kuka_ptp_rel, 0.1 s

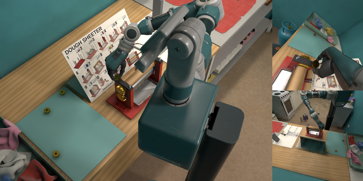R joints 76 89 -101 115 112 -41 -56, 390 -289 194, 0 0 -100, 44 90 0, 13, tips 15 27 125, 16 66 125, 6 45 70, -10 42 62, -22 41 56. Torso joints 843. Base. Camera -39 460 1220, 25 -55 -80, -91 -41 0

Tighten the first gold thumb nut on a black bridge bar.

GRIP(19.0)
SET_thumb({thumb_x -0.1, thumb_y -1.5, thumb_z 0.0})
SET_index({index_x 0.0, index_y 1.8, index_z 0.0})
